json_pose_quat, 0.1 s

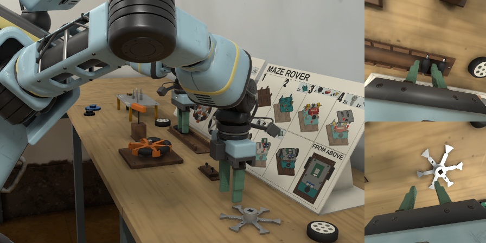R 487 -355 50, 0 0 -100, 0 -100 0, 46. L 600 211 27, 0 0 -100, 0 100 0, 31. Base. Camera 75 -1125 430, 35 90 -26, 93 -36 2
{"right": {"position": [0.487, -0.355, 0.050], "rotation": [0.001, 1.000, 0.001, 0.000], "gripper": 0.046}, "left": {"position": [0.600, 0.211, 0.027], "rotation": [0.001, 0.002, 1.000, -0.002], "gripper": 0.031}, "base": [0.000, 0.000, 0.000]}

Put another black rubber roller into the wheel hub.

{"right": {"rotation": [0.000, 1.000, 0.001, 0.000]}, "left": {"position": [0.600, 0.211, 0.023], "rotation": [0.002, 0.003, 1.000, -0.002]}}
